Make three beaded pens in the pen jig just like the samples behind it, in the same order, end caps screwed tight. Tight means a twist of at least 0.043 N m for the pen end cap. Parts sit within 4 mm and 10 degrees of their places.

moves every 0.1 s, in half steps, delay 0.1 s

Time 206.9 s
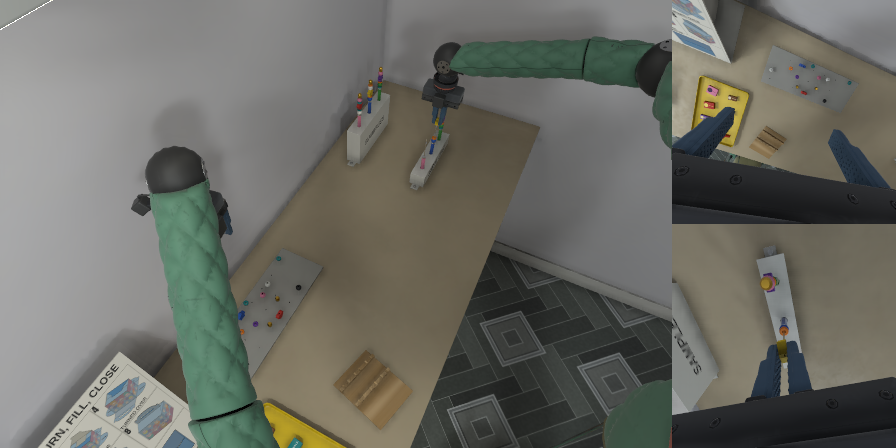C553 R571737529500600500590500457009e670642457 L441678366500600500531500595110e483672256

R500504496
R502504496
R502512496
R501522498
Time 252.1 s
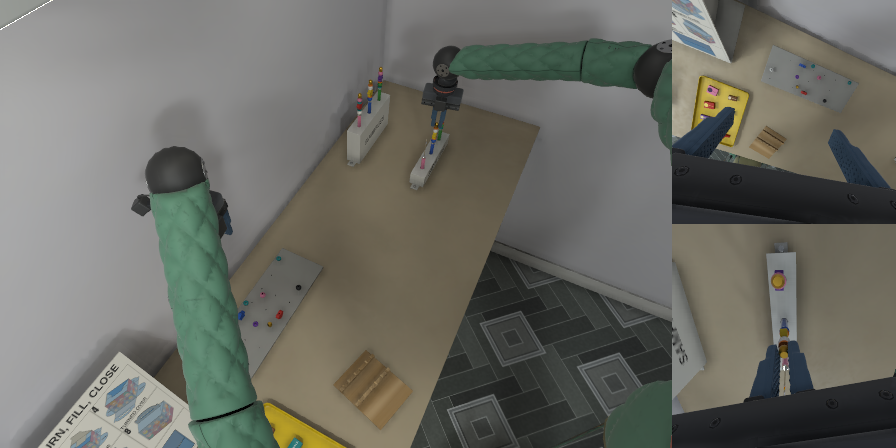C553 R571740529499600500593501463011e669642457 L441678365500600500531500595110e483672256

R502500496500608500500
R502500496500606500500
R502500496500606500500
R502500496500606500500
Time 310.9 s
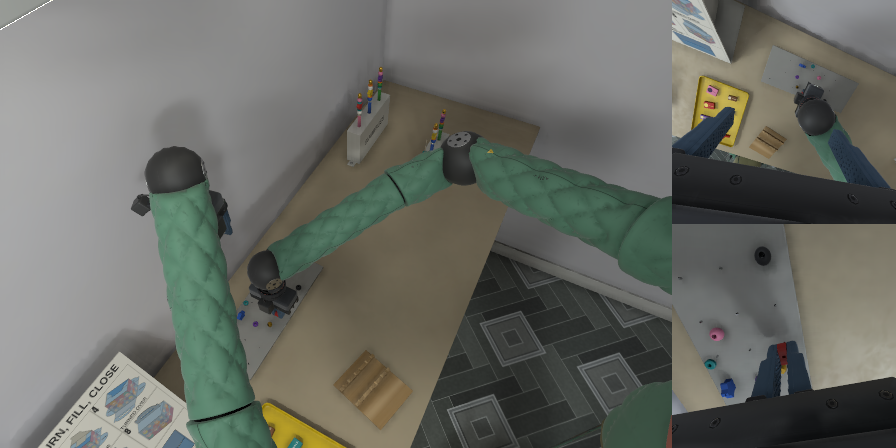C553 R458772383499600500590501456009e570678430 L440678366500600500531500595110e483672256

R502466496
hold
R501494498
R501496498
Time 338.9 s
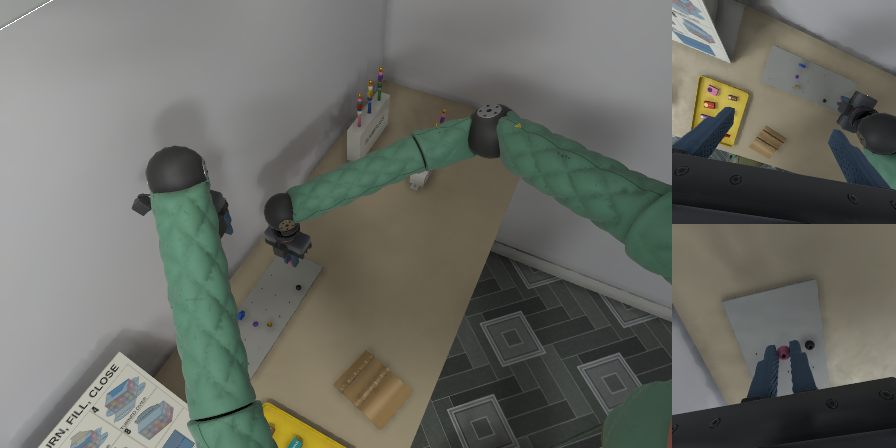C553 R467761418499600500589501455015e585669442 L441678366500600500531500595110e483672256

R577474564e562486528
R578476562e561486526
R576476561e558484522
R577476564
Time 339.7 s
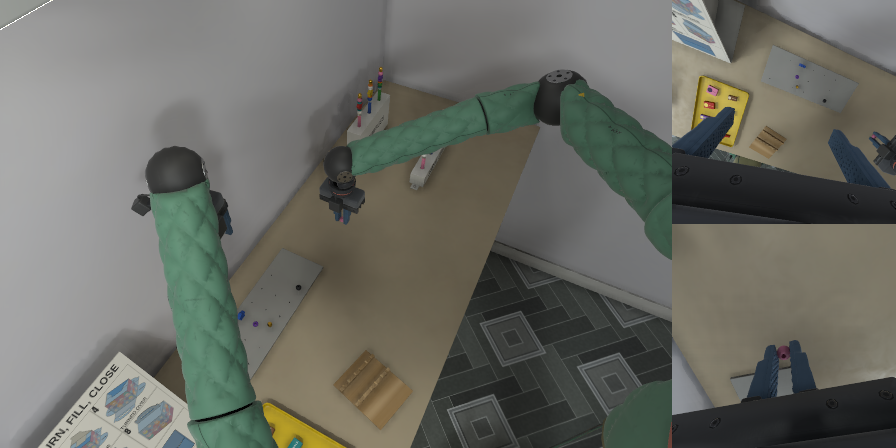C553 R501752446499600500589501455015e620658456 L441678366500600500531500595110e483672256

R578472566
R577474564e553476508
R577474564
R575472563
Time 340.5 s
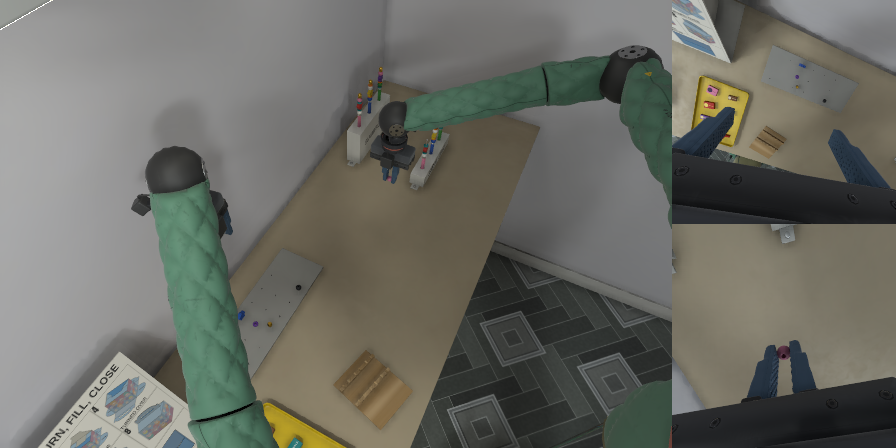C553 R534742475499600500589501455015e653647459 L441678366500600500531500595110e483672256

R577474564
R575474563
R578474566
R572476565
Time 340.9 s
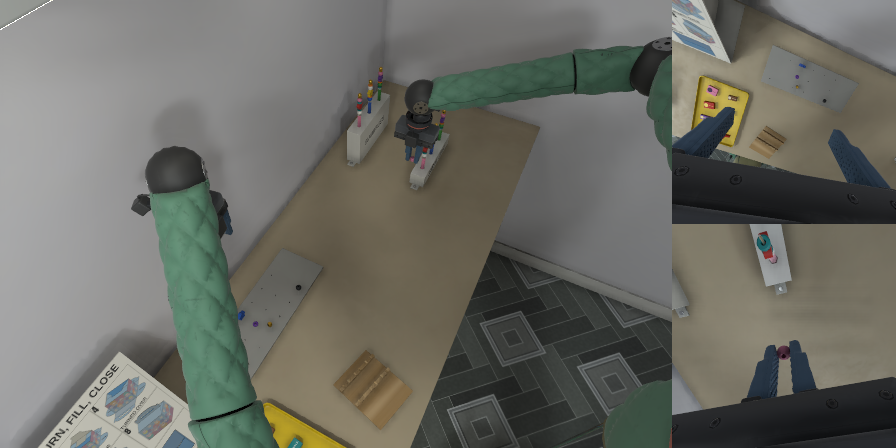C553 R551737490499600500589501455015e667641457 L441678366500600500531500595110e483672256

R558482574
R542488579
R521494568
R503500545
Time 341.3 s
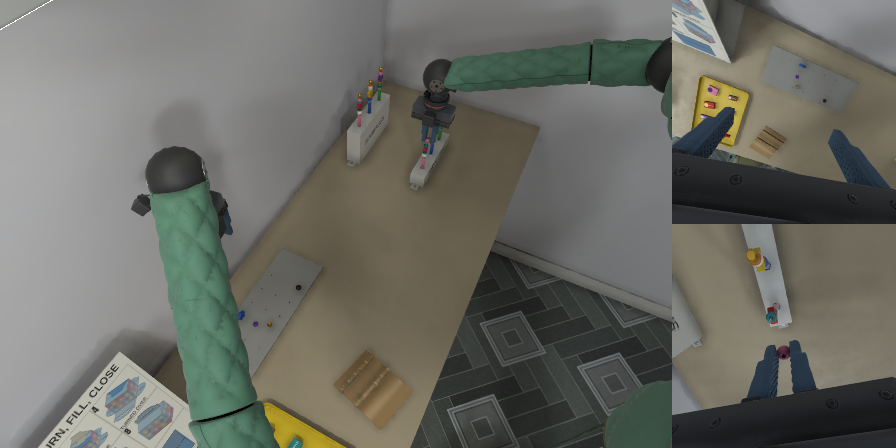C553 R562734507499600500589500455015e673639456 L441678365500600500531500595110e483672256

R498500521
R500496504
hold
hold
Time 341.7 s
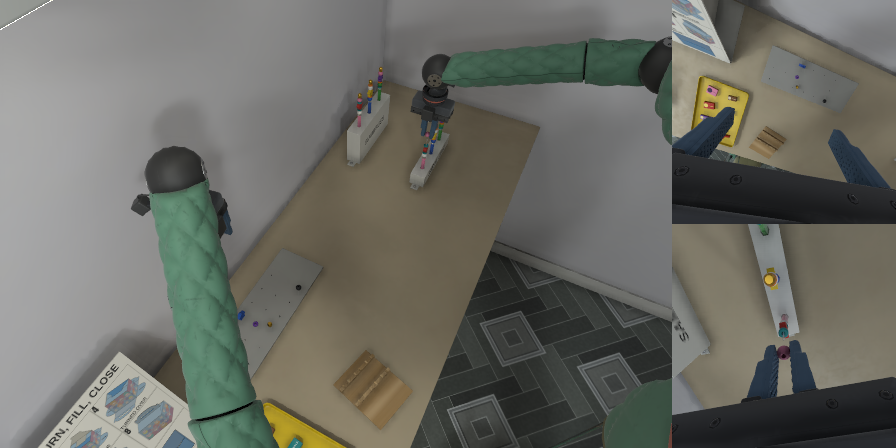C553 R562735512500600500589500455015e671640457 L440678366500600500531500595110e483672256

R502496496
hold
hold
hold
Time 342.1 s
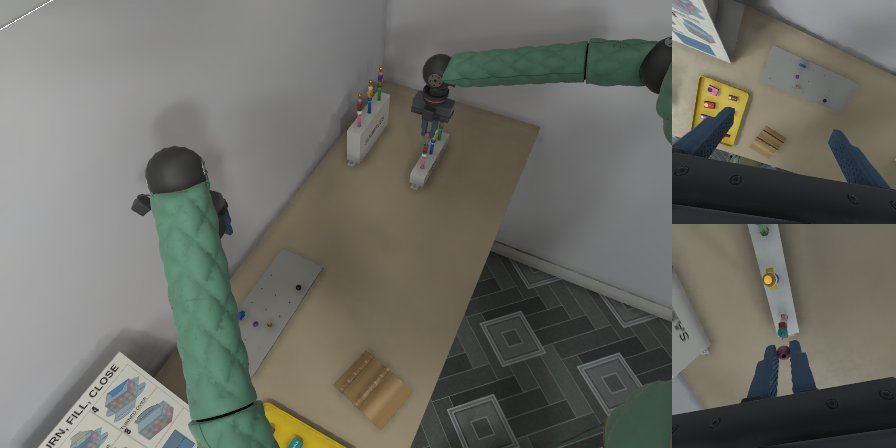C553 R562735512500600500589500455015e671640456 L441678365500600500531500595110e483672256

R505506503
R507514508
R506512506
R504502502
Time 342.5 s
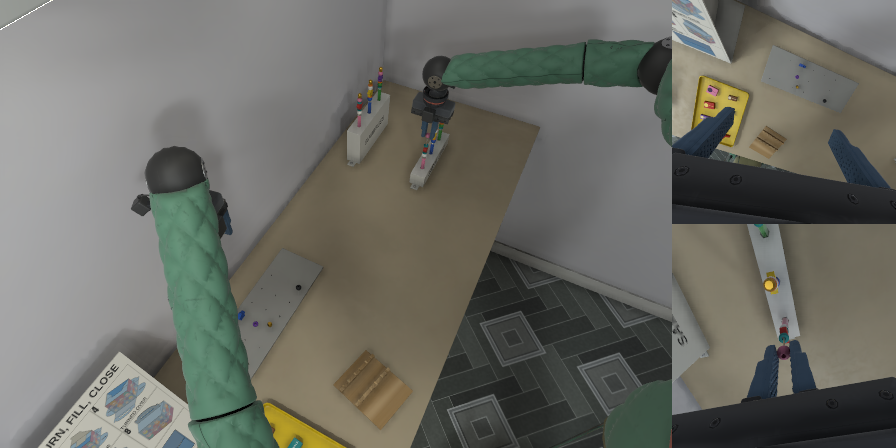C553 R562738513500600500589500455015e670640457 L441678365500600500531500595110e483672256

hold
hold
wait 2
R500498496
R500502496
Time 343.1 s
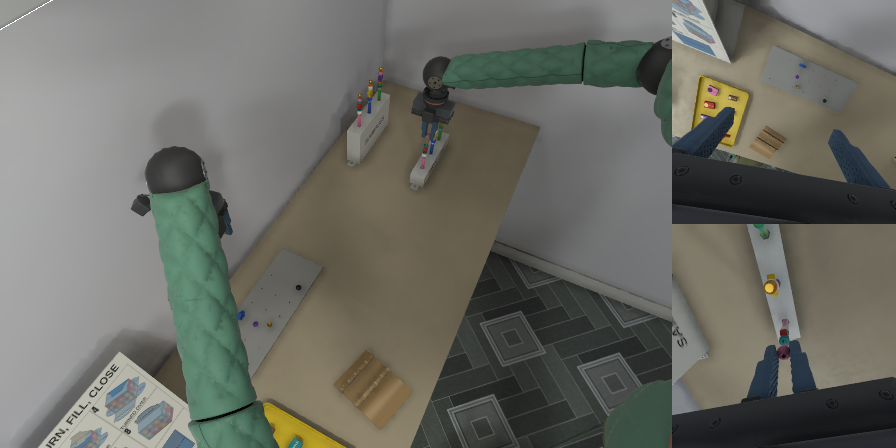C553 R563738513500600500589500455015e670640457 L441678365500600500531500595110e483672256

R499506493
R499506493
R498506495
R502504496
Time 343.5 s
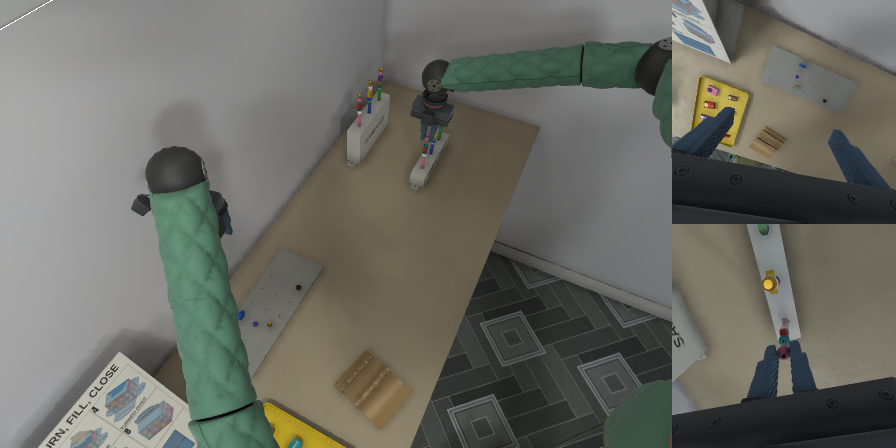C553 R562740513500600500589501455015e670641457 L441678366500600500531500595110e483672256

R504508497
R505512498
R504512497
R502510496
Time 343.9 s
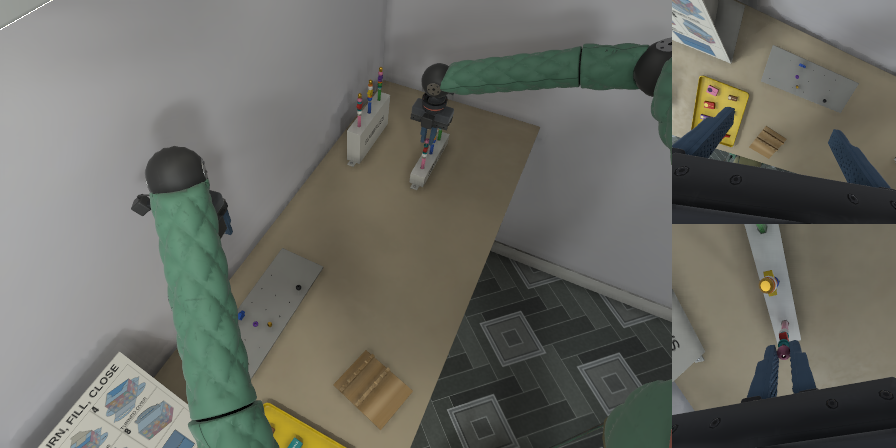C553 R563743513500600500589500455015e669641457 L441678365500600500531500595110e483672256

hold
hold
hold
hold
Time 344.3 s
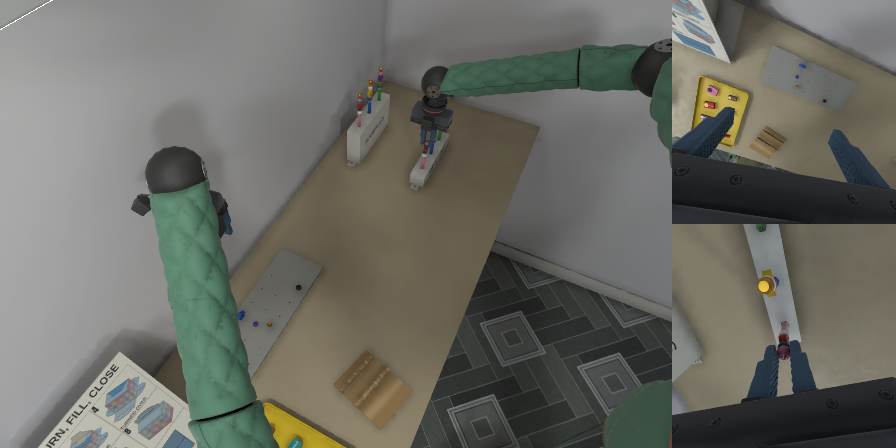C553 R563744513500600500589500455015e669642457 L440678366500600500531500595110e483672256

R501496498500500500515
R501496498500500500510
hold
R502496496
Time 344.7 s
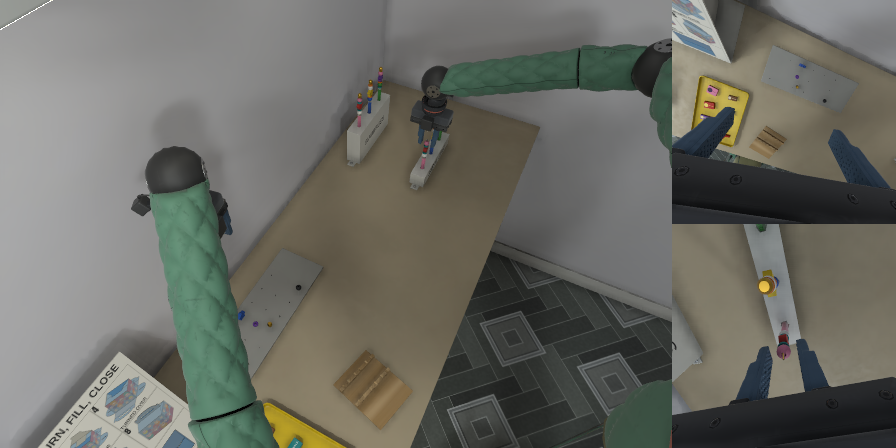C553 R562744513500600500589500455030e668642457 L441678365500600500531500595110e483672256

hold
hold
R502492496
R502478496
R503464495
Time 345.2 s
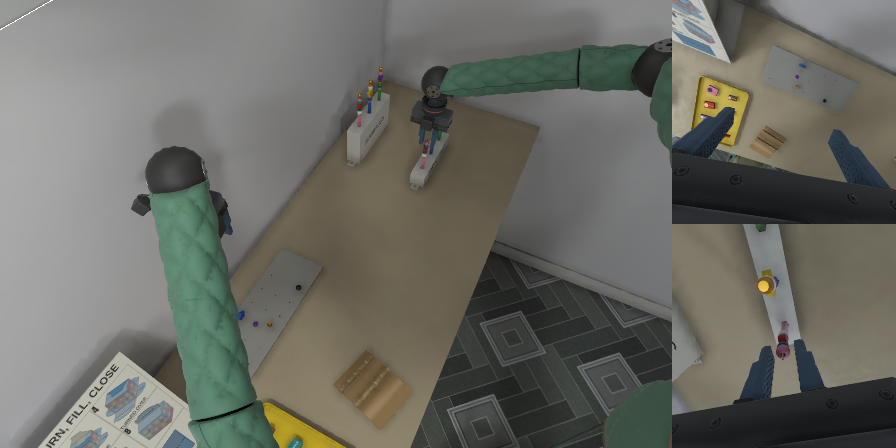C553 R563744512500600500589500455025e669642457 L441678366500600500531500595110e483672256

R509452475500498500500
R512452452500496500500
R497472428500494500500
R477498411500492500500
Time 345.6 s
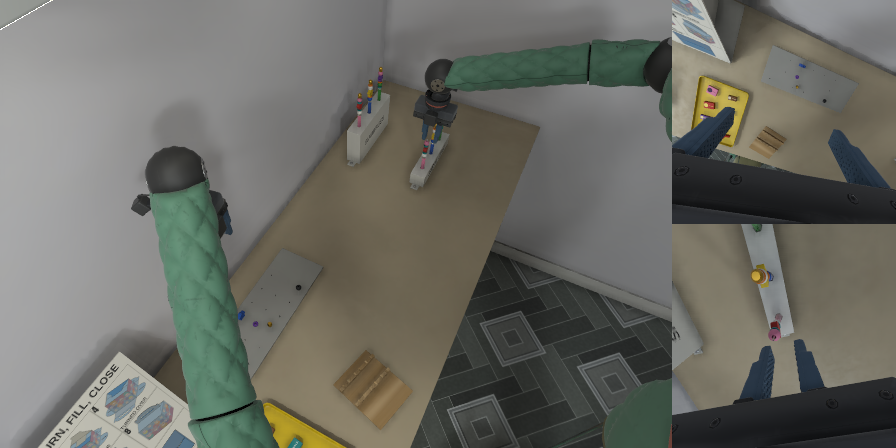C553 R564736508500600500590500456025e674638456 L441678366500600500531500595110e483672256

R455514410500492500500
R438518417500494500500
R431518420500494500500e433526514
R430516422500494500500
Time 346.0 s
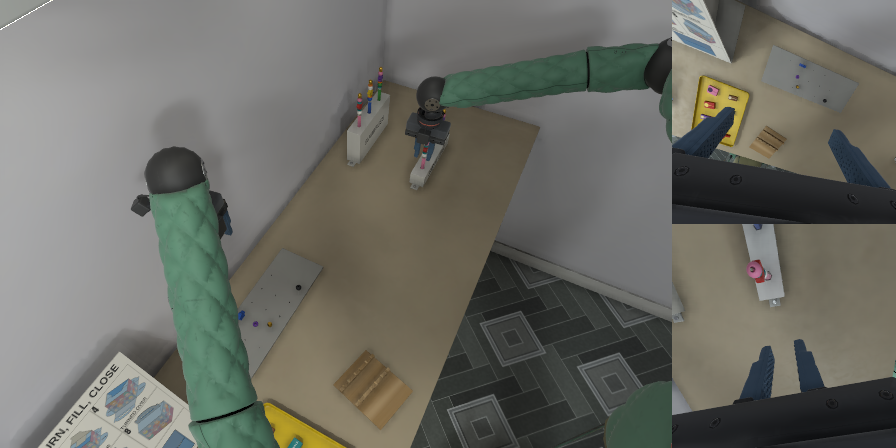C553 R555738489500600501592501461025e671640456 L440678365500600500531500595110e483672256

R426514418499492502500
R433518417500492500500
R435516418500492500500
R430516418500492500503
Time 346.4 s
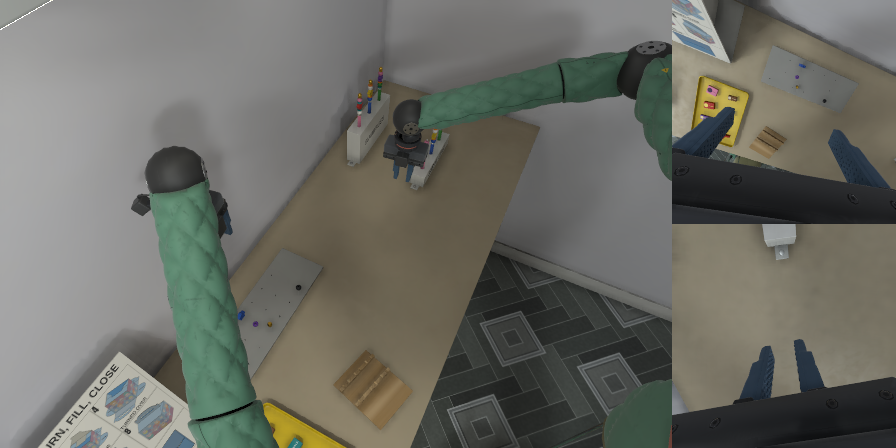C553 R539743473500600501594501466025e659644458 L440678366500600500531500595110e483672256

R432518423500494500500
R432518423500494500500e414530500
R432516423500492500496e413528497
R431514420500492500500e411534493
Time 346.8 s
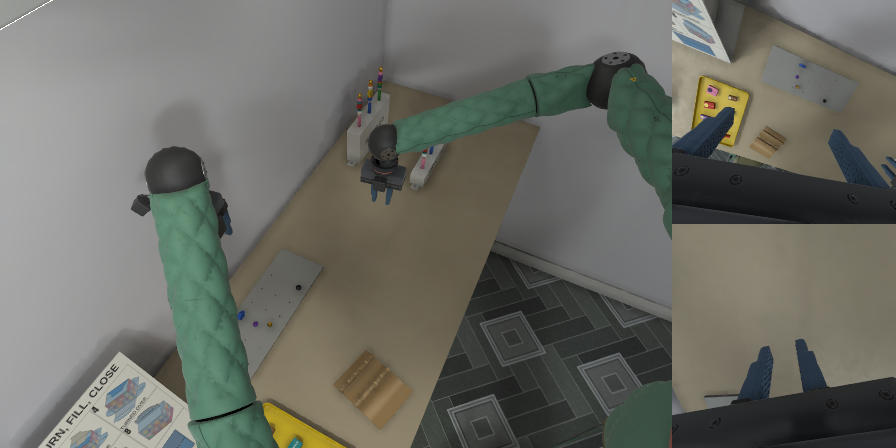C553 R524747456500600500596500471028e645650459 L440678366500600500531500595110e483672256

R431516420500494500500e408536490
R430516419499492502500e407534487
R430514422499492502500
R433516421500494500500
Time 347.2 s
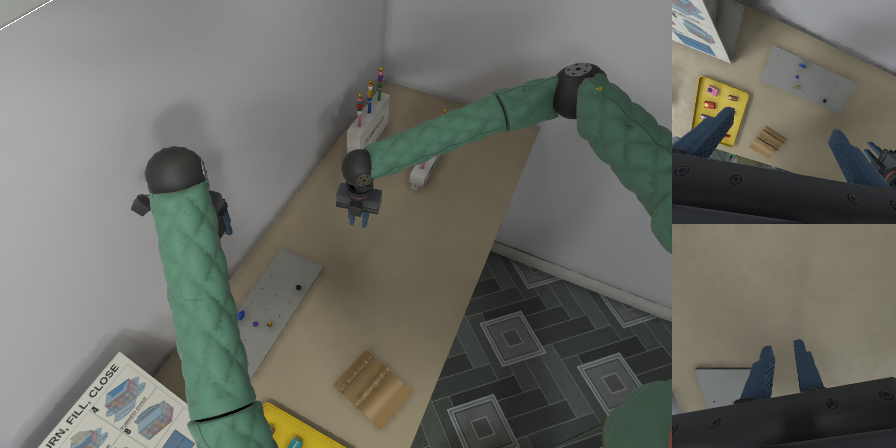C553 R508752439500600500597500477024e628656457 L440678365500600500531500595110e483672256

R435518422502494501500
R433518421502492501500
R435516422500492500500e408530469
R434516420500492500503e403528464
